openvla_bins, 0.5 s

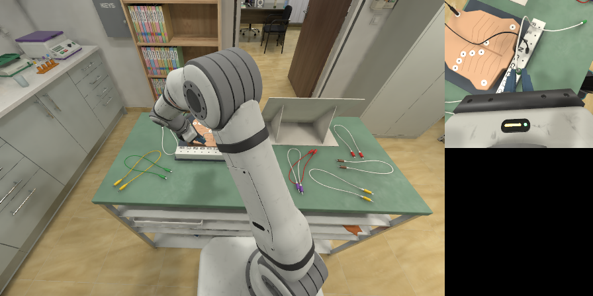R -89 -37 754, 49 35 80, 48 66 -58, 11. Base. Head 0 48. Camera 690, 0 -67 -74

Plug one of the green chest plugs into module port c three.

114 149 169 129 131 125 0 128 128 128 128 128
